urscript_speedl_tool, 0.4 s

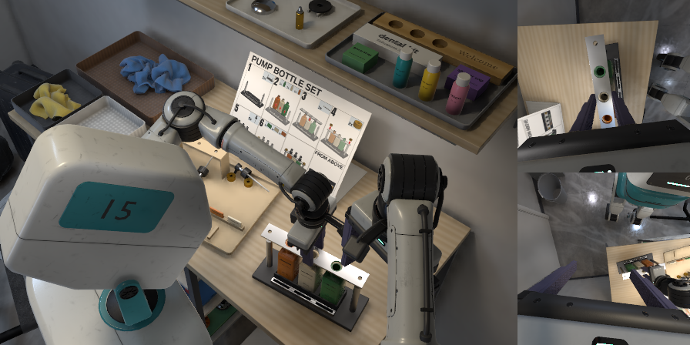R 173 757 432, 0 100 0, -54 0 84, 128. L 108 1059 703, 8 99 12, -54 14 -83, 37. Base. Camera 1226, -1 74 67, 100 1 0

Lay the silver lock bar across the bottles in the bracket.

speedl(in_tool([0.000, 0.000, 0.000, 0.00, 0.00, 0.00]), a=5) # right
rq_move(0) # right
speedl(in_tool([0.000, 0.002, 0.009, -0.31, 0.00, 0.00]), a=5) # left
rq_move(199) # left
set_base([0.000, 0.000, 0.000])
